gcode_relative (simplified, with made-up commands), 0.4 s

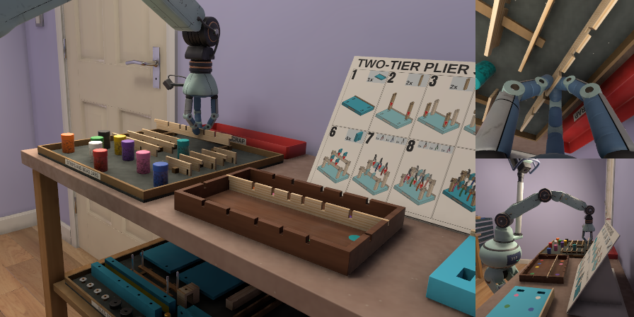R 548 310 57, 0 0 -100, 95 32 0, 0, tips 0 -10 146, 4 5 146, -6 5 145. Base. Camera 84 -712 280, 48 84 -26, 87 -49 4

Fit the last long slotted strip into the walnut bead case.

G91 G1 X-7.0 Y-44.5 Z36.0 A0.0 B0.0 C0.0 S23.5
